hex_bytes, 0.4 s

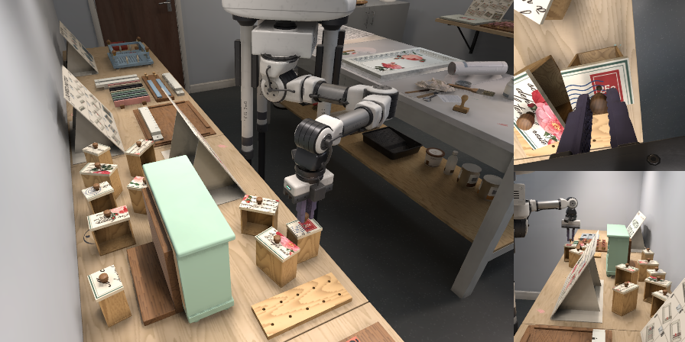R 121 578 673, 0 100 0, 88 0 48, 16. Base. Camera 718, 0 55 83, 100 0 0

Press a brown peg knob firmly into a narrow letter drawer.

80580181E800800800FFF800800800
